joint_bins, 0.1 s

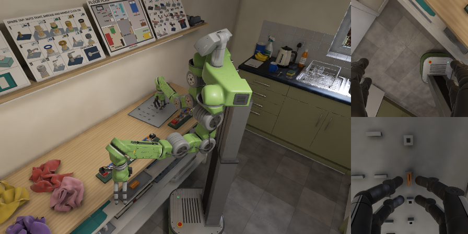R joints 59 4 38 58 136 125 -69, 319 -588 904, 0 0 -100, -83 55 0, 18, tips 18 -17 147, 18 17 146, -18 16 146, -18 -17 146. L joints 29 2 92 24 75 -165 136, 480 421 1147, 0 0 -100, 0 -100 0, 126, tips 18 74 147, 18 -74 147, -18 -74 147, -18 74 147. Torso joints 818. Base. Camera 311 1092 2068, -6 -80 -60, -100 4 5

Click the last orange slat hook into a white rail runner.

128 128 128 128 128 128 128 20 128 128 128 128 128 128 128 128 128 128 128 128 128 128 128 128 128 128 128 255 128 128 128 128 128 128 128 128 128 128 128 128 128 128 128 128
